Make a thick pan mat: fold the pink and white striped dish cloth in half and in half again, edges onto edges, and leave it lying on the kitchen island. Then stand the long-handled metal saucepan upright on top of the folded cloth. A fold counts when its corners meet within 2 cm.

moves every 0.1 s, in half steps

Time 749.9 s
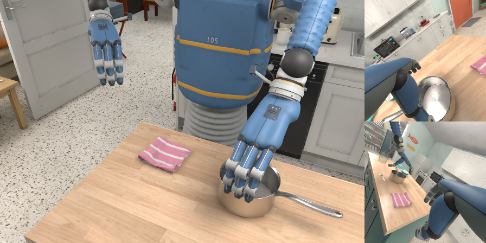C534 R438630519509594467522465409100t526512698i537638700m507638699r478639694e403504647 L550653416501600500558500581154t526551672i537299672m507299674r478298667e614505504

L502588502
L502576504
L502558504
L502532504
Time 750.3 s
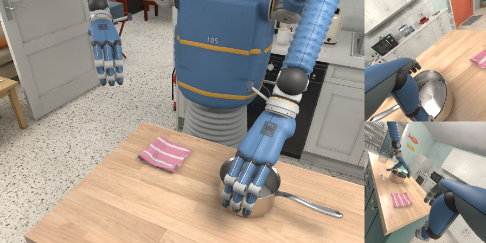C534 R438630518509594467522465409100t526512698i537638700m507638699r478639694e403504647 L550664416501600500557499582154t526551672i537299672m507299674r478298667e611512498

L502514504
hold
Lt501500500
hold
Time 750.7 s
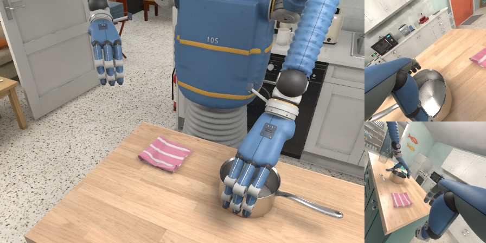C534 R438630519509594467522465409100t526512698i537638700m507638699r478639694e403504647 L550666416501600501557499582154t526553671i537299672m507299674r478298667e611513497

hold
L502500502498500502500i500510509m500508509r500509509
Li500513512m500512512r500512512
Li500513512m500513512r500513512
